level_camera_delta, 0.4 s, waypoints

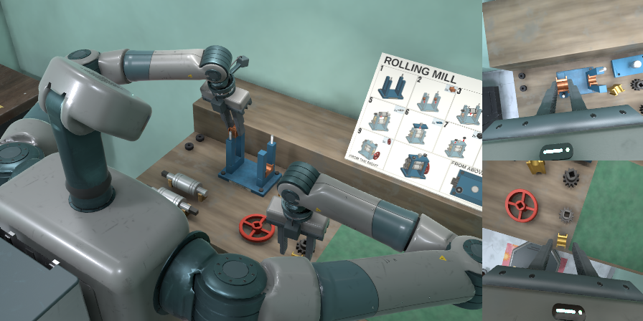R 141 929 786, 7 98 16, 91 0 -41, 51. L -5 850 1169, 19 94 28, 83 0 -56, 27. Base. Camera 1008, 1 64 77, 100 -1 0

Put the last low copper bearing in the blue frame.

L497532499500500500473 B500500500
